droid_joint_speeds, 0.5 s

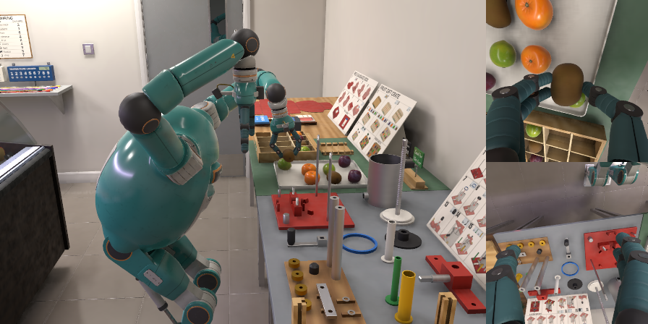R joints 70 135 1 109 144 -112 -55, 288 -351 307, 0 0 -100, 0 100 0, 126, tips 0 -75 146, 12 74 147, -12 74 147. L joints 134 81 -80 134 -79 87 -91, 418 178 96, 20 3 -98, -97 -12 -20, 38, tips 0 28 145, 12 -26 147, -12 -28 147. Torso joints 336. Base. Camera 346 -1449 629, -6 94 -33, 100 5 -2

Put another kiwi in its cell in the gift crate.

[0.00, 0.00, 0.00, 0.00, 0.00, 0.00, 0.00, 0.00, 0.000, 0.000, 0.000, 0.000, 0.000, 0.000, 0.000, 0.000, 0.000, -0.06, 0.48, 0.00, -0.03, 0.03, 0.25, 0.53, 0.82, 0.000, 0.000, 0.000, 0.000, 0.000, 0.000, 0.000, 0.000, 0.000, 0.000, 0.000, 0.000, 0.000]
